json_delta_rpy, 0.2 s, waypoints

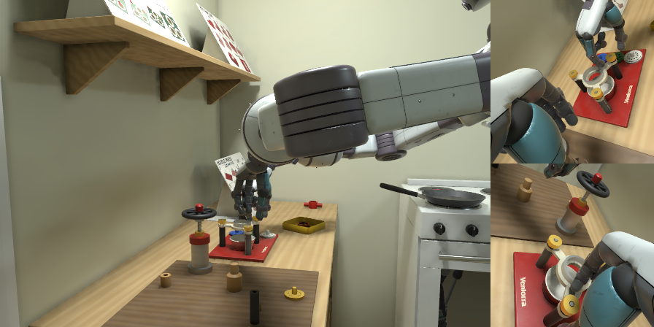R 754 -199 115, -2 0 -100, 45 89 -1, 32, tips 21 21 153, 22 92 154, 8 54 92. L 676 48 190, 0 0 -100, -80 60 0, 49, tips 21 -23 153, 30 -93 155, 6 -93 154. Base. Camera 281 1090 457, 37 -92 -12, -93 -37 -1

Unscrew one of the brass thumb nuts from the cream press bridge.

{"right": {"position": {"x": 0.3, "y": 1.0, "z": -1.0}, "rotation": {"roll": 0.0, "pitch": -0.5, "yaw": -14.0}, "grip": 0.29, "thumb": {"thumb_x": 0.1, "thumb_y": 0.1, "thumb_z": 0.0}, "index": {"index_x": -1.0, "index_y": 3.2, "index_z": 0.3}, "middle": {"middle_x": -0.2, "middle_y": 0.6, "middle_z": 0.0}}, "left": {"position": {"x": 0.6, "y": 0.5, "z": -0.9}, "thumb": {"thumb_x": 0.1, "thumb_y": -0.4, "thumb_z": 0.0}, "index": {"index_x": -0.1, "index_y": 0.8, "index_z": 0.0}, "middle": {"middle_x": 0.0, "middle_y": 0.8, "middle_z": -0.1}}}
